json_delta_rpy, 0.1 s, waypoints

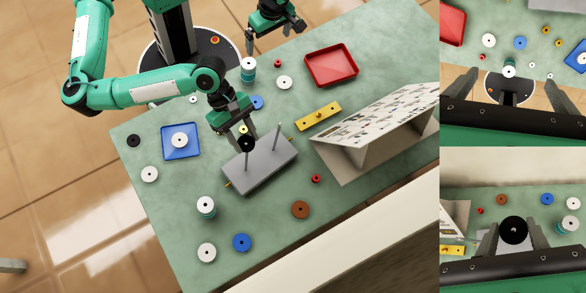R 762 -142 291, 66 9 -74, 14 -99 0, 46. L 549 63 324, 0 0 -100, 0 -100 0, 110. Base. Camera 1042 -342 1155, -33 15 -93, 51 86 -5

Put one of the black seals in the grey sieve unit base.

{"right": {"position": {"x": 2.1, "y": 9.2, "z": -11.1}, "rotation": {"roll": 0.1, "pitch": 0.3, "yaw": 0.6}, "grip": 0.33}, "left": {"position": {"x": -0.4, "y": -1.2, "z": 0.3}, "rotation": {"roll": 0.0, "pitch": -0.1, "yaw": 0.0}}, "base": {"forward": 0.1, "left": 0.0, "turn_left": 0.0}}
